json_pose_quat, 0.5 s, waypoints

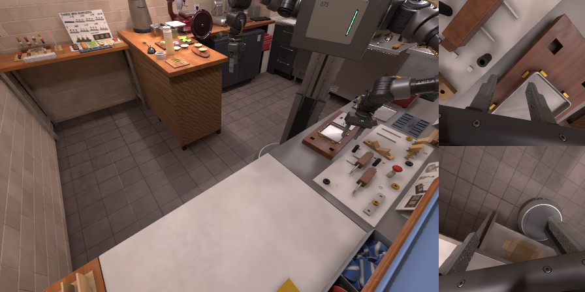R 431 -350 1186, 0 0 -100, -91 -42 0, 110. L 300 306 952, 6 2 -100, 31 -95 0, 46. Base. Camera 1270 210 1580, -56 -43 -71, -62 79 0
{"right": {"position": [0.431, -0.350, 1.186], "rotation": [0.000, -0.842, 0.540, -0.001], "gripper": 0.110}, "left": {"position": [0.300, 0.306, 0.952], "rotation": [0.004, -0.987, -0.156, -0.032], "gripper": 0.046}, "base": [0.000, 0.000, 0.000]}

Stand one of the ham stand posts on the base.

{"right": {"position": [0.431, -0.351, 1.186]}, "left": {"position": [0.318, 0.335, 0.953], "rotation": [0.040, -0.879, -0.470, -0.069]}}
